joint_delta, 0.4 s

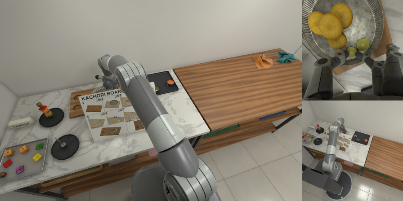R joints -15 64 0 55 -14 66 27, 777 215 48, 5 9 -100, 85 -53 0, 17, tips 0 -22 175, 30 105 172, 0 18 176, -30 102 173. Torso joints 804. Base. Camera 14 135 828, 61 -18 -77, -28 -96 0

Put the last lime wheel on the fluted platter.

R500499500501500499500504t500497501i500512491m500504501r500514490 B500500500
